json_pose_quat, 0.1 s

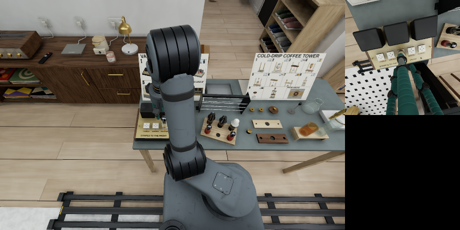R 417 218 186, 0 0 -100, 53 -85 0, 46. Base. Camera 9 169 830, 53 1 -85, 1 -100 0
{"arm": {"position": [0.417, 0.218, 0.186], "rotation": [0.001, -0.962, -0.273, -0.002], "gripper": 0.046}, "base": [0.000, 0.000, 0.000]}

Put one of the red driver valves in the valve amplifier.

{"arm": {"position": [0.417, 0.219, 0.188], "rotation": [0.001, -0.962, -0.274, 0.000]}}
